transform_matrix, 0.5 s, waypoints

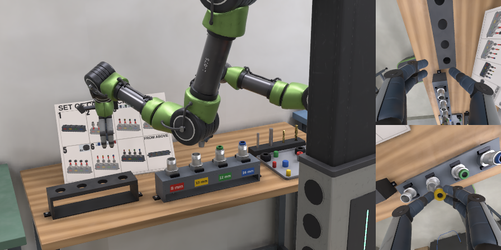R 493 60 1018, 0 -2 -100, -46 -89 1, 16, tips 0 -16 145, 12 17 146, -12 17 147. L 559 369 1057, -1 0 -100, 92 -39 -1, 41, tips 0 29 145, 12 -28 147, -12 -29 147. Base. Camera -957 954 1690, 81 -47 -35, -51 -86 -3
right matrix: 0.887 -0.462 -0.002 0.493 -0.462 -0.887 -0.015 0.060 0.006 0.014 -1.000 1.018; gripper: 0.016; thumb: 0.000 -0.016 0.145; index: 0.012 0.017 0.146; middle: -0.012 0.017 0.147
left matrix: 0.389 0.921 -0.006 0.559 0.921 -0.389 -0.002 0.369 -0.005 -0.005 -1.000 1.057; gripper: 0.041; thumb: 0.000 0.029 0.145; index: 0.012 -0.028 0.147; middle: -0.012 -0.029 0.147
base: 0.000 0.000 0.000

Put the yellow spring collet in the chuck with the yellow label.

right matrix: 0.887 -0.463 0.001 0.499 -0.463 -0.887 0.004 0.082 0.000 -0.004 -1.000 0.994; gripper: 0.001; thumb: 0.000 -0.009 0.143; index: 0.012 0.013 0.145; middle: -0.012 0.012 0.145
left matrix: 0.389 0.921 -0.006 0.559 0.921 -0.389 -0.002 0.367 -0.004 -0.005 -1.000 1.057; index: 0.012 -0.029 0.147; middle: -0.012 -0.030 0.146
